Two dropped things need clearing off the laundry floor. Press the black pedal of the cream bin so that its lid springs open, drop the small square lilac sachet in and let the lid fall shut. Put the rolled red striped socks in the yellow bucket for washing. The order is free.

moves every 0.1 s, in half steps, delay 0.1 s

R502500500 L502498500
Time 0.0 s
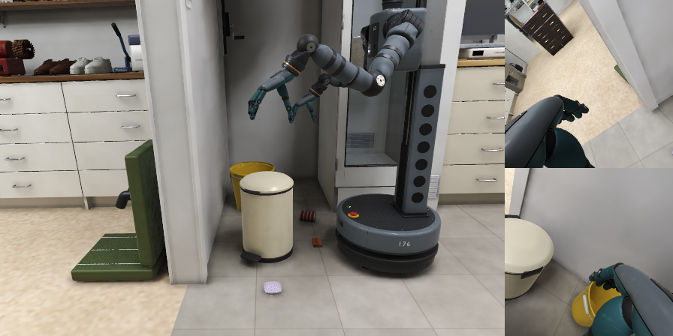C517 R559572681499600504400499504096t515488623i521606624m504606625r487607622l472604602e648524701 L513536516500600501600500497096t515512623i521394624m504394625r487393622l472396602e593516530

E499490
E497468
E494444
E493434
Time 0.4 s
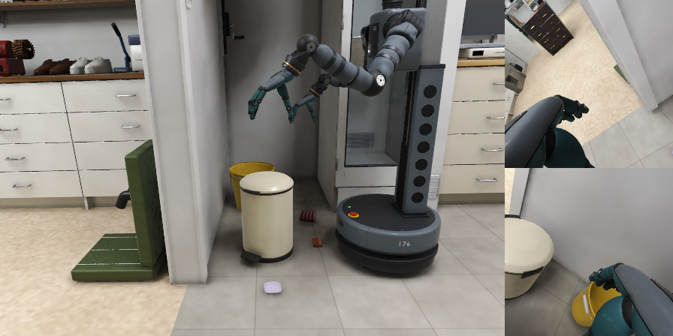C517 R559572681500600504400499504096t515488623i521606624m504606625r487607622l472604602e648524701 L513536515500600501600500497096t515512623i521394624m504394625r487393622l472396602e593516530

E494447
hold
hold
hold
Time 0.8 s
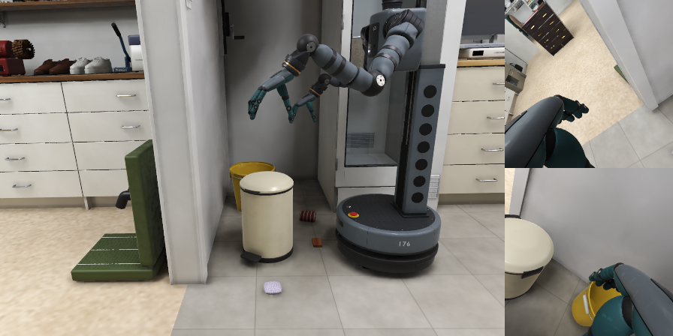C517 R559572681500600504400499504096t515488623i521606624m504606625r487607622l472604602e648524701 L513536515500600501600500497096t515512623i521394624m504394625r487393622l472396602e593516530

hold
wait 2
R502500502 L502502504
R508500510502508504500 L502516518
R519500520504516508500 L505534534500498500500
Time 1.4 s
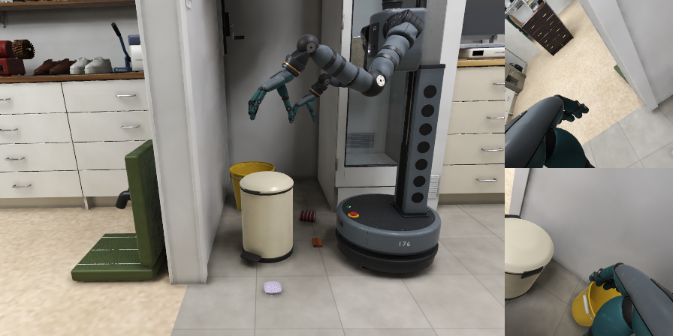C517 R559572681499600504400499505096t515488623i521606624m504606625r487607622l472604602e648524701 L513536516500600501600500497096t515512623i521394624m504394625r487393622l472396602e593517530

R535502531506522512500 L505548548500496500500
R545502545506524512500 L504558560502496502500
R541490551506524510500 L502562568
R531480551504522506500 L502564572502498500500
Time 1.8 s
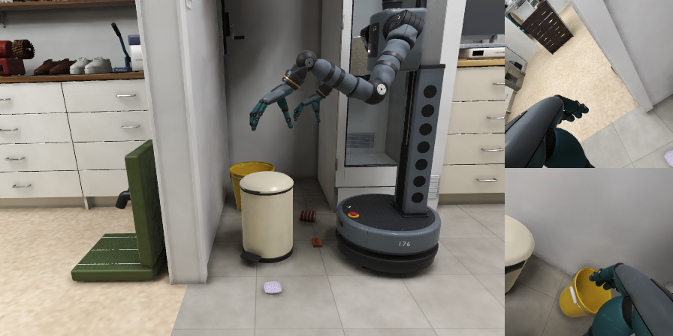C517 R566572690492599509403490521096t515488623i521606624m504606625r487607622l472604602e659524696 L514548528499600502600501499096t515512623i521394624m504394625r487393622l472396602e597524535

R519488544502516502500 L504562570502496500500
R509500532500510500500 L504560566
R502502516 L501554558500496500500
R502500504500502500500 L499546548
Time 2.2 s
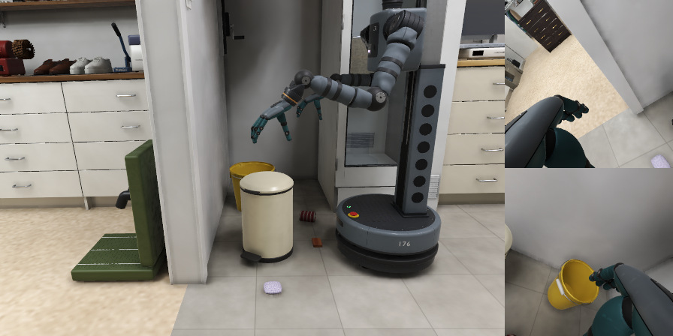C517 R569570698491599511406488532096t515488623i521606624m504606625r487607622l472604602e665521694 L514562543500600503600500501096t515512623i521394624m504394625r487393622l472396602e601531544

L499540532502498500500
L500532518
L502516508
L502504502
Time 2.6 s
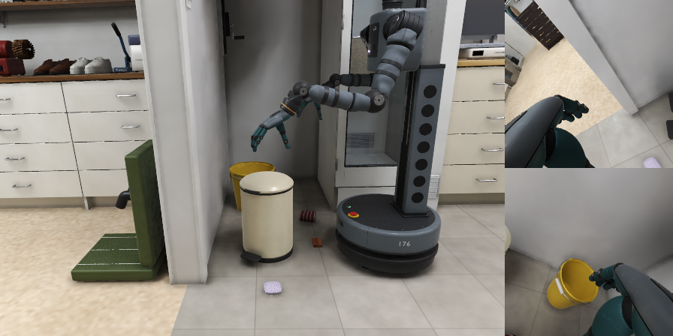C517 R570570698491599511406488532096t515488623i521606624m504606625r487607622l472604602e665521694 L514570550500600504600500503096t515512623i521394624m504394625r487393622l472396602e603533550

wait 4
L502498498
hold
hold
hold
R500502500
R500506500 L502504500
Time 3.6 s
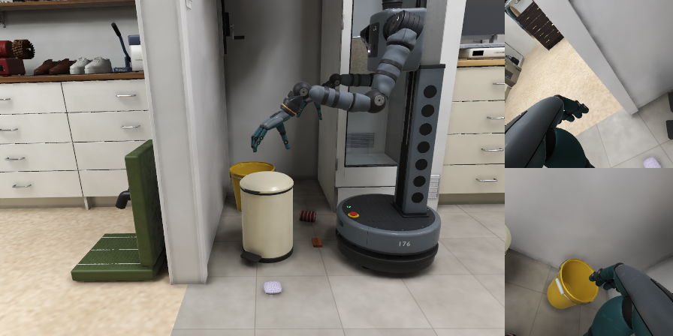C517 R569570698491599511406488532096t515488623i521606624m504606625r487607622l472604602e665521694 L514570549500600503600500503096t515512623i521394624m504394625r487393622l472396602e603533550

R502512498e498514502 L502512500e500514504
R502518498e498522504 L502520500e498524504
R502524500e498528502 L500524500e498528502
R502528500e498532500 L500528500e498530500
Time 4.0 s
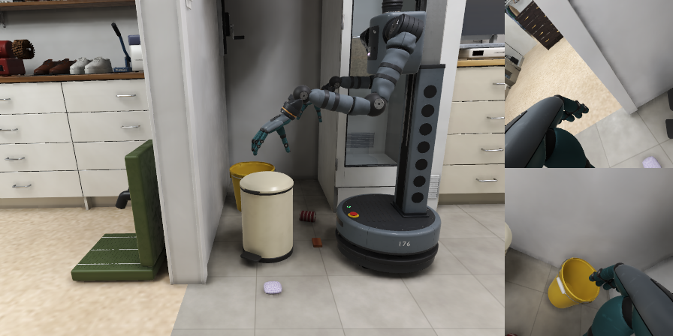C517 R569573698491599511406488532096t515488623i521606624m504606625r487607622l472604602e665524694 L514574550500600503600500503096t515512623i521394624m504394625r487393622l472396602e603536550

R502536500e498538500 L502536500e500536500
R502542500e498542500 L502540498e500540500
R500546500e498544498 L502546498e500542502
R500548498e498544498 L500550500e500542502
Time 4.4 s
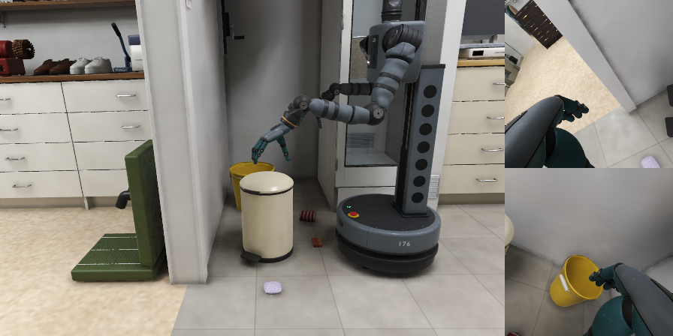C517 R570582698491599511406488532096t515488623i521606624m504606625r487607622l472604602e665532694 L514582549500600503600500503096t515512623i521394624m504394625r487393622l472396602e603544550

R502544498e498542500 L500546500e500542500
R502542500e498542500 L502542500e500542500
R502542500e498542500 L502540500e500540500
R500542500e498542500 L502540500e500540500
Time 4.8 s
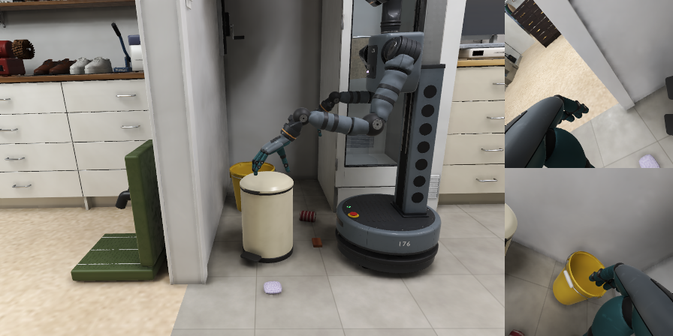C517 R569593698491599511406488532096t515488623i521606624m504606625r487607622l472604602e665542694 L514593550500600503600500503096t515512623i521394624m504394625r487393622l472396602e603553551

R500536500e498542500 L500538498e500540500
R502536500e498542500 L500538498e500540500
R502540500e498542500 L502540500e500540500
R502542500e498542500 L502542500e500540502
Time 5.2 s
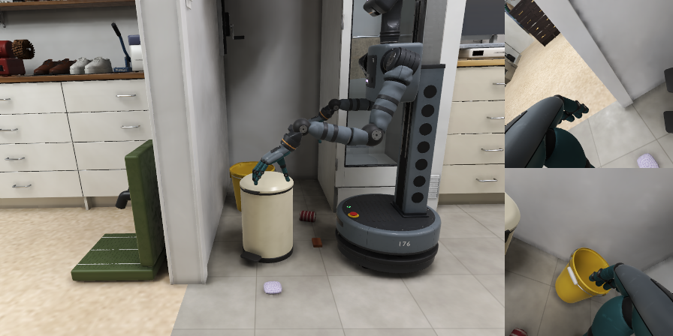C517 R569602698491599511406488532096t515488623i521606624m504606625r487607622l472604602e665551693 L514602549500600503600500503096t515512623i521394624m504394625r487393622l472396602e603563551

R500540498e498540502 L500540500e500540502
R500538498e498540502 L500536500e500540500
R500538500e498542500 L502538500e500540500
R502538500e498542500 L502540500e500540500
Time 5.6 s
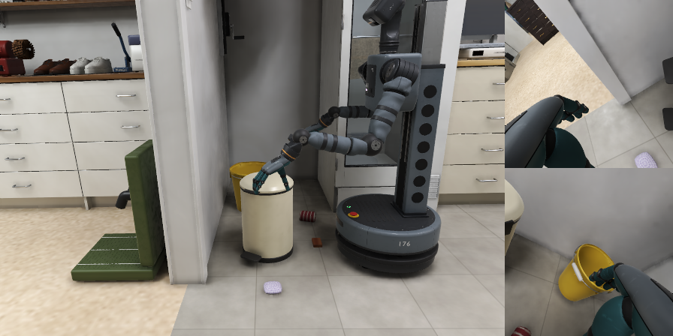C517 R569611698491599511406488532096t515488623i521606624m504606625r487607622l472604602e664560694 L514611549499600503600500503096t515512623i521394624m504394625r487393622l472396602e603572551

R502542500e498542500 L500542500e500540500
R502540500e498542500 L500540500e500540500
R500538500e498542500 L500538500e500540500
R500538500e498540502 L502536498e500540500
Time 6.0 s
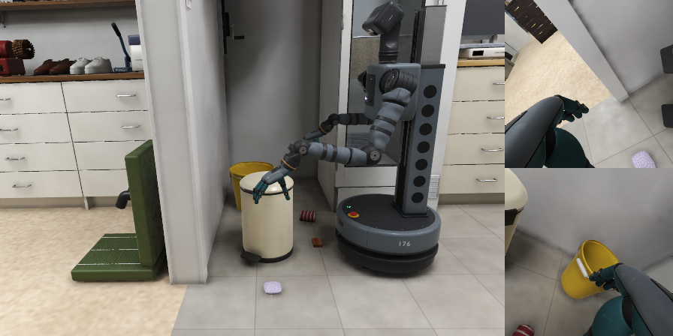C517 R569620698491599511406488532096t515488623i521606624m504606625r487607622l472604602e665570693 L514620550500600504600500503096t515512623i521394624m504394625r487393622l472396602e603581551

R502540500e498540500 L502540498e500540500
R502540500e498540500 L500542500e500540502
R500538500e498540500 L500538500e500540500
R500540500e498542500 L500538500e500540500
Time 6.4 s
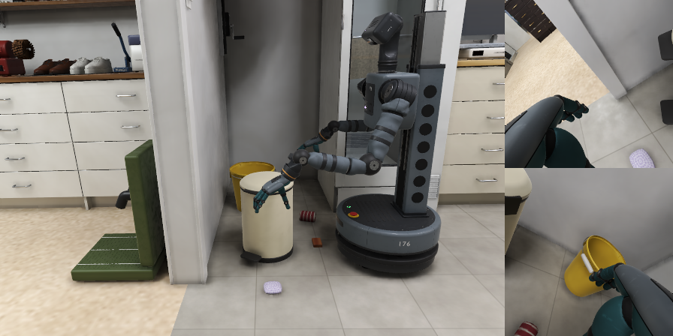C517 R569629698491599511406488532096t515488623i521606624m504606625r487607622l472604602e665579693 L514629549500600503600500503096t515512623i521394624m504394625r487393622l472396602e603590551

R502538500e498542500 L502538500e500542500
R502540498e498542502 L502540500e500542500
R500542498e498542502 L500542500e500542500
R500542500e498542500 L500542500e500542500
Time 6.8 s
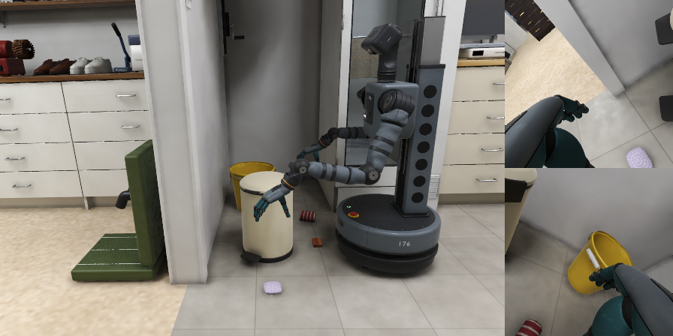C517 R570639698491599511406488532096t515488623i521606624m504606625r487607622l472604602e665588694 L514638549500600503600500503096t515512623i521394624m504394625r487393622l472396602e603599551

R500540500e498542500 L500540500e500542500
R502540500e498542500 L502542500e500542502
R502540500e498542500 L502540500e500542500
R500540500e498542500 L500540500e500542500
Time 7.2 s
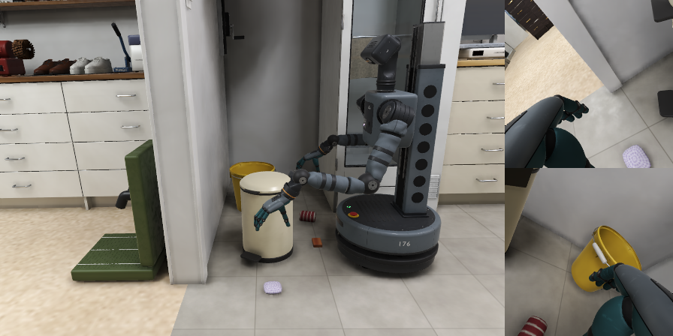C517 R570648698491599511406488532096t515488623i521606624m504606625r487607622l472604602e664597694 L514648550500600503600500503096t515512623i521394624m504394625r487393622l472396602e603609551

R500542500e498542500 L500542498e500542500
R500540500e498542500 L500540500e500542500
R502540500e498542500 L500542500e500542500
R500540500e498542500 L500542500e500542500
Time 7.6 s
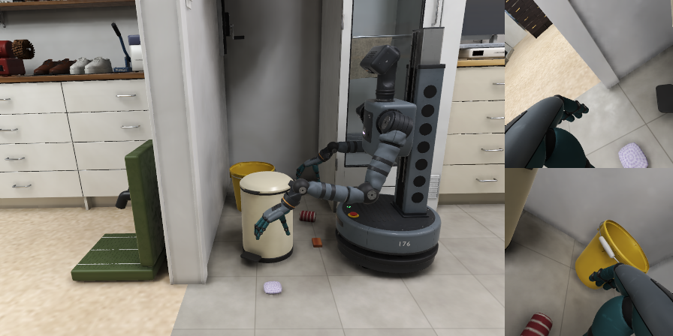C517 R569657698491599511406488532096t515488623i521606624m504606625r487607622l472604602e664607694 L514657550500600504600500503096t515512623i521394624m504394625r487393622l472396602e603618551

R500540500e498542500 L502540500e500542500
R500538500e498540502 L502534500e500542500
R502532500e498538504 L500530498e500540500
R502524500e500532504 L500524500e498534500
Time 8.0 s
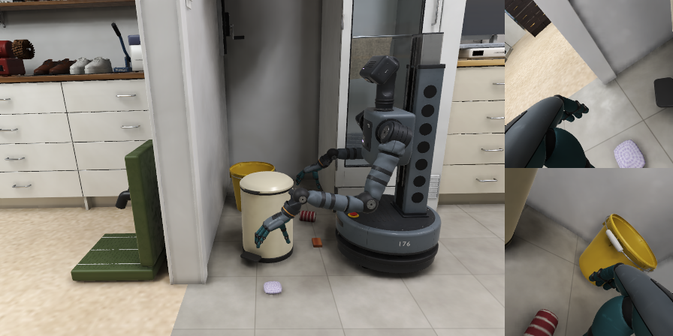C517 R569666698491599511406488532096t515488623i521606624m504606625r487607622l472604602e664616694 L514666549500600503600500503096t515512623i521394624m504394625r487393622l472396602e603628551

R500518500e498522502 L500518500e500522500
R500512500e498514500 L500512500e500512500
hold
hold
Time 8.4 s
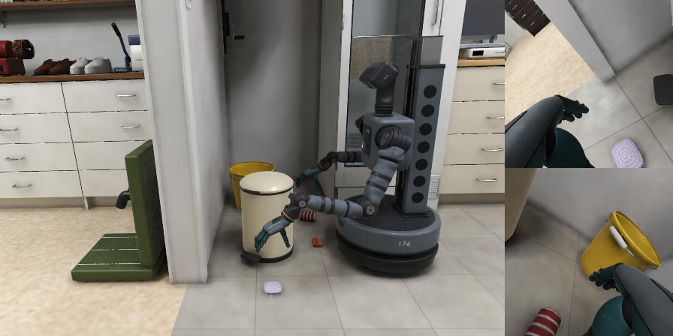C517 R569670698491599511406488532096t515488623i521606624m504606625r487607622l472604602e664621694 L514670550500600503600500503096t515512623i521394624m504394625r487393622l472396602e603633550

hold
R500506498 L500508500
R500518498e498518500 L500520500e502518500
R502532500e500536502 L502532500e502536500
R502544500e500544500 L502544500500498500500e502544500
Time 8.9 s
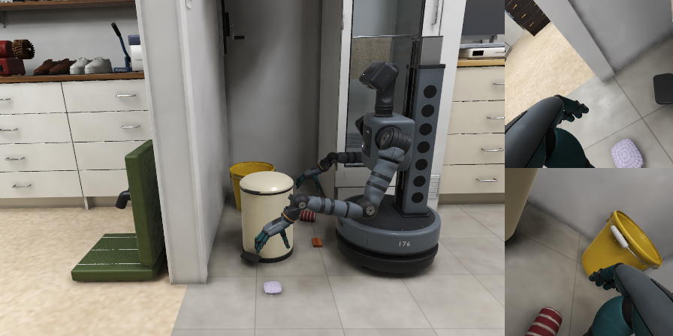C517 R569672698491599511406488532096t515488623i521606624m504606625r487607622l472604602e664623694 L514672550499600503600500503096t515512623i521394624m504394625r487393622l472396602e603635551

R500552500e498546496 L500552500e502542502
R500550500e498544496 L500550498e502542502
R500540500e498542500 L500540500e500540500
R500538500e498540500 L500538500e500540500
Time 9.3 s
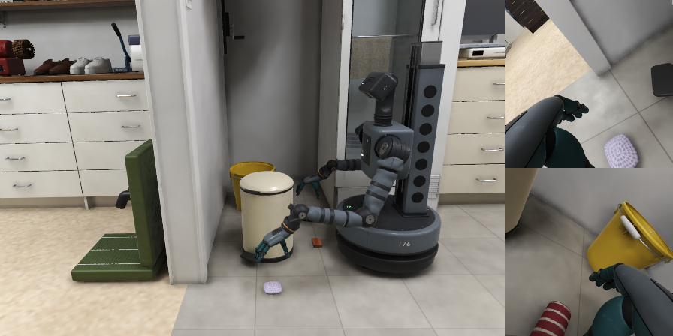C517 R569682698491599511406488532096t515488623i521606624m504606625r487607622l472604602e664633694 L514683549500600503600500504096t515512623i521394624m504394625r487393622l472396602e603644551

R500540500e498540500 L500538500e500540500
R500540500e500540500 L500540500e500540500
R500538500e500540500 L500540500e500540500
R500534500e500538502 L502534500e500540500
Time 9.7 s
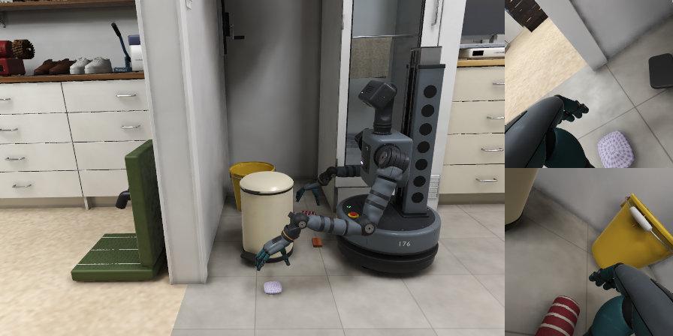C517 R569692698491599511406488532096t515488623i521606624m504606625r487607622l472604602e664642694 L514691549499600503600500504096t515512623i521394624m504394625r487393622l472396602e603653551

R502522500e500534506 L502522500e498536500
R502508500
hold
hold
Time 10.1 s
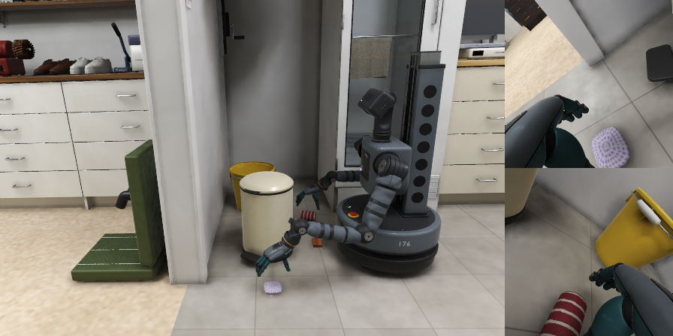C517 R570697698491599511406488532096t515488623i521606624m504606625r487607622l472604602e664649694 L514697550500600503600500504096t515512623i521394624m504394625r487393622l472396602e603661551

L500502500
hold
R500506500 L500508500
R500530498 L498532498
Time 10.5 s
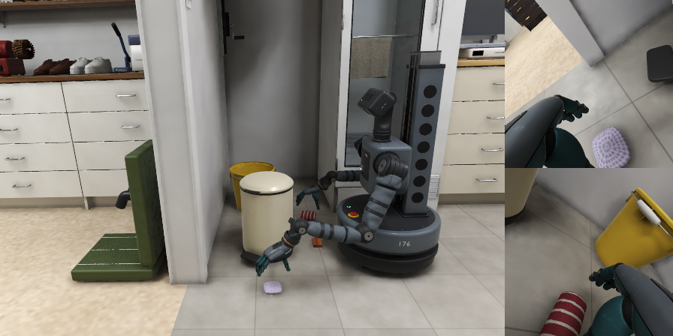C517 R570697698491599511406488532096t515488623i521606624m504606625r487607622l472604602e664648694 L514697549500600503600500504096t515512623i521394624m504394625r487393622l472396602e603660551

R500554496 L498558498500502502500
R502564496 L498568500
R502562498500500500500 L500564500
R502550498 L498550502
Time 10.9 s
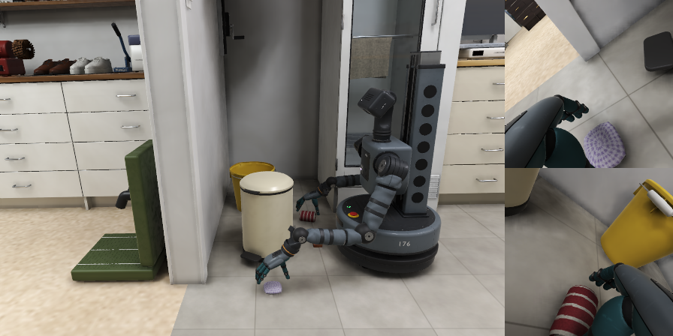C517 R570707698492599511406488532096t515488623i521606624m504606625r487607622l472604602e664651690 L514708549499600503600501503096t515512623i521394624m504394625r487393622l472396602e603661551

R500536498 L498536502
R504522498500500498500 L500518500
R506512500i500496501 L500504500
R506510500i500495502
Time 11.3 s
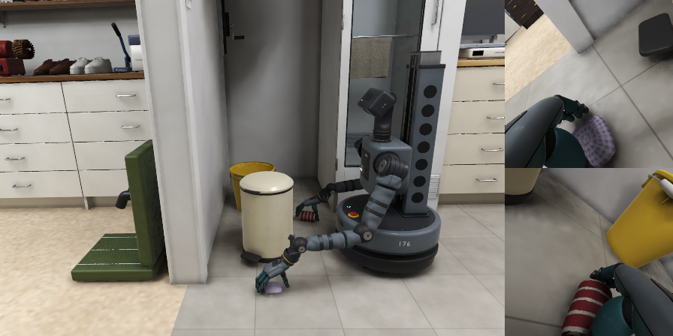C517 R569714697491599511406487532096t515487623i521609623m504606625r487607622l472604602e663654688 L513716549499600504600501503096t515512623i521394624m504394625r487393622l472396602e603660552

Ri500495502
Rt501502501i500495502
hold
Ri499493503
hold
Ri499493502 L498498500
hold
